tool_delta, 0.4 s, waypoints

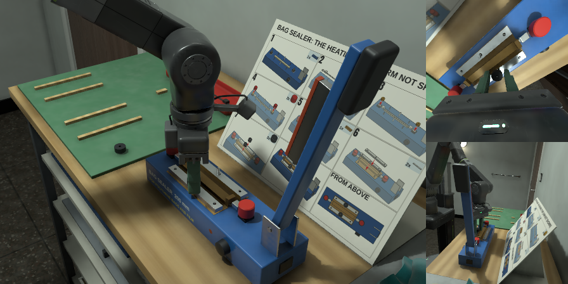R -30 494 624, 0 100 0, 6 0 -100, 31. Base. Camera 571, 0 55 83, 100 -1 0

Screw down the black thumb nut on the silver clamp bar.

R501500500500500500469
